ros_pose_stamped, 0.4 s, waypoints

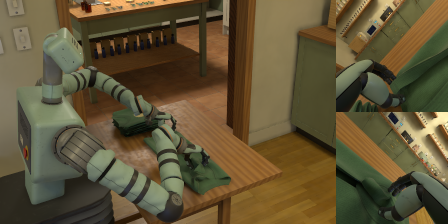R 526 -144 38, 17 -4 -98, 96 -22 18, 36, tips 13 15 104, 18 64 105, 3 64 105. L 565 159 29, 19 0 -98, -98 2 -19, 32, tips 13 -17 104, 18 -61 105, 4 -62 105. Base. Camera -127 -1206 903, 40 79 -45, 88 -47 -5
right_pose: {position: {x: 0.5262, y: -0.1436, z: 0.0376}, orientation: {x: 0.779, y: 0.620, z: 0.054, w: 0.070}}
right_gripper: {position: 0.0361}
right_thumb: {thumb_x: 0.0126, thumb_y: 0.0151, thumb_z: 0.1042}
right_index: {index_x: 0.0177, index_y: 0.0636, index_z: 0.1054}
right_middle: {middle_x: 0.0033, middle_y: 0.0640, middle_z: 0.1052}
left_pose: {position: {x: 0.5646, y: 0.1594, z: 0.0285}, orientation: {x: -0.696, y: 0.712, z: -0.067, w: 0.066}}
left_gripper: {position: 0.0324}
left_thumb: {thumb_x: 0.0129, thumb_y: -0.0169, thumb_z: 0.1043}
left_index: {index_x: 0.0177, index_y: -0.0615, index_z: 0.1053}
left_middle: {middle_x: 0.0035, middle_y: -0.0623, middle_z: 0.1050}
base: {forward: 0.0000, left: 0.0000, turn_left: 0.000}

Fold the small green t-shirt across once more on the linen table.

right_pose: {position: {x: 0.5408, y: -0.1379, z: 0.0382}, orientation: {x: 0.775, y: 0.632, z: -0.004, w: -0.008}}
right_gripper: {position: 0.0360}
right_thumb: {thumb_x: 0.0124, thumb_y: 0.0144, thumb_z: 0.1043}
right_index: {index_x: 0.0177, index_y: 0.0635, index_z: 0.1054}
right_middle: {middle_x: 0.0032, middle_y: 0.0644, middle_z: 0.1046}
left_pose: {position: {x: 0.5650, y: 0.1569, z: 0.0302}, orientation: {x: -0.699, y: 0.715, z: -0.010, w: 0.012}}
left_thumb: {thumb_x: 0.0129, thumb_y: -0.0165, thumb_z: 0.1042}
left_index: {index_x: 0.0177, index_y: -0.0620, index_z: 0.1049}
left_middle: {middle_x: 0.0039, middle_y: -0.0624, middle_z: 0.1049}
base: {forward: 0.0001, left: 0.0000, turn_left: 0.000}
